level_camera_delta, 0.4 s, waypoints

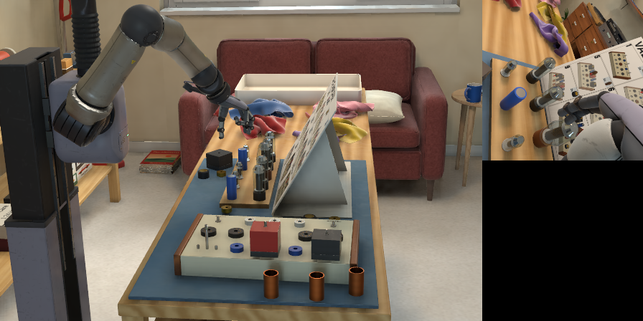R -33 563 1935, -1 100 0, 83 0 55, 67, tips 13 0 104, 20 79 106, 5 79 105, -8 33 56. Base. Camera 718, -1 31 95, 100 3 0

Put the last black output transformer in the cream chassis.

R452543639500477499501t500499500i500501500m500501500r500500501 B500500500
